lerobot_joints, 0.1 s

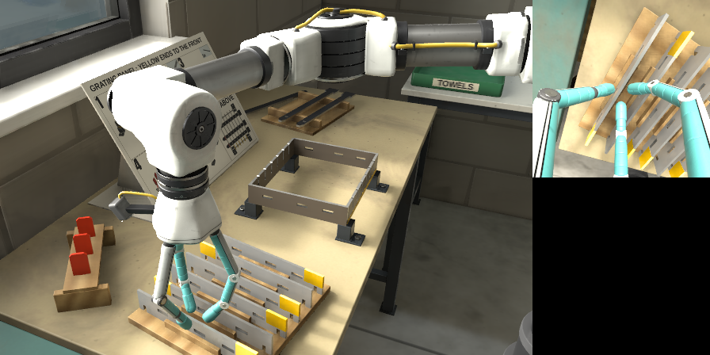R joints 92 -10 -89 65 -94 90 -7, 480 251 56, 0 0 -100, -13 -99 0, 20, tips 0 -17 200, 14 8 199, -14 8 200. Torso joints 286. Base. Camera 160 676 569, 39 -78 -49, -90 -45 0
{"j1.pos": 91.5, "j2.pos": -10.2, "j3.pos": -88.8, "j4.pos": 65.3, "j5.pos": -94.4, "j6.pos": 90.2, "j7.pos": -7.3, "grip.pos": 11, "thumb_x.pos": 0.0, "thumb_y.pos": -16.7, "thumb_z.pos": 199.9, "index_x.pos": 14.2, "index_y.pos": 7.9, "index_z.pos": 199.4, "middle_x.pos": -14.2, "middle_y.pos": 7.8, "middle_z.pos": 199.9, "t1.pos": 285.5, "forward.pos": 0.0, "left.pos": 0.0, "turn_left.pos": 0.0}

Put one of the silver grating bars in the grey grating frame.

{"j1.pos": 91.1, "j2.pos": -10.3, "j3.pos": -89.2, "j4.pos": 65.0, "j5.pos": -94.7, "j6.pos": 89.7, "j7.pos": -7.4, "grip.pos": 12, "thumb_x.pos": 0.0, "thumb_y.pos": -16.9, "thumb_z.pos": 200.0, "index_x.pos": 14.5, "index_y.pos": 7.9, "index_z.pos": 200.0, "middle_x.pos": -14.5, "middle_y.pos": 7.9, "middle_z.pos": 200.0, "t1.pos": 285.5, "forward.pos": 0.0, "left.pos": 0.0, "turn_left.pos": 0.0}
